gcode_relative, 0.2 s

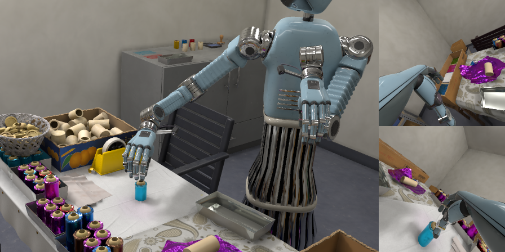R 427 -519 90, 29 -1 -96, 95 -5 29, 57, tips 16 53 128, 25 126 127, 6 127 127, -11 127 122, -27 130 106. L 498 -36 319, 0 0 -100, -100 0 0, 108, tips 16 -23 126, 25 -155 127, 7 -155 127, -11 -156 122, -28 -156 103. Camera 1792 -282 807, -93 -6 -36, -9 99 6

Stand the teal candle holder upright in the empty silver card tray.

T1 G91 G1 X-0.2 Y-1.6 Z-21.7 A0.0 B0.0 C0.0 S58.3
T1 M100 (thumb) 0.1 -1.2 0.0
